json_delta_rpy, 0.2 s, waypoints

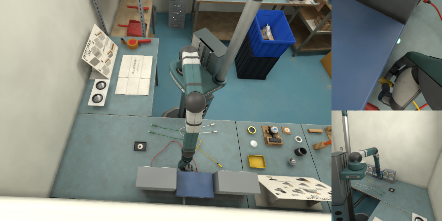R 324 485 36, -31 60 -74, 61 -47 -64, 1, tips 16 35 106, 19 56 108, 7 45 62. Base. Camera 563 559 1267, -25 -40 -88, -85 52 1

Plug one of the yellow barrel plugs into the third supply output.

{"arm": {"position": {"x": 4.6, "y": 7.9, "z": 0.3}, "rotation": {"roll": 0.2, "pitch": -0.1, "yaw": 0.0}, "grip": 0.00, "thumb": {"thumb_x": 3.7, "thumb_y": 15.1, "thumb_z": -8.4}, "index": {"index_x": 2.6, "index_y": -13.8, "index_z": -9.2}, "middle": {"middle_x": 0.0, "middle_y": 0.0, "middle_z": -0.1}}, "base": {"forward": 0.1, "left": 0.0, "turn_left": 0.0}}
